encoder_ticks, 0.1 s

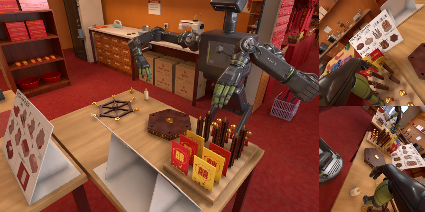R joints 40 93 -41 109 125 -69 -65, 351 -360 142, 1 1 -100, 25 97 1, 58, tips 15 11 124, 24 83 125, 6 84 125, -10 40 66, -22 39 60. L joints 73 52 -48 122 62 -102 55, 460 217 238, 0 0 -100, -100 0 0, 96, tips 15 12 123, 21 -106 124, 4 -106 125, -13 -107 122, -28 -104 102. Torso joints 406. Base. Camera 1169 531 626, -63 -59 -50, -68 73 0
2501,3101,1579,3294,3466,1265,1312,58,15,11,124,24,83,125,6,84,125,-10,40,66,-22,39,60,2875,2640,1506,3441,2750,893,2678,96,15,12,123,21,-106,124,4,-106,125,-13,-107,122,-28,-104,102,406,0,0,2048

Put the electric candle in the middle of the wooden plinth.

2464,3094,1540,3291,3453,1327,1270,52,14,11,124,24,82,125,6,83,125,-9,40,66,-21,39,60,2875,2640,1506,3441,2750,892,2679,96,15,12,123,21,-106,124,4,-106,125,-13,-107,122,-28,-104,102,406,0,0,2048
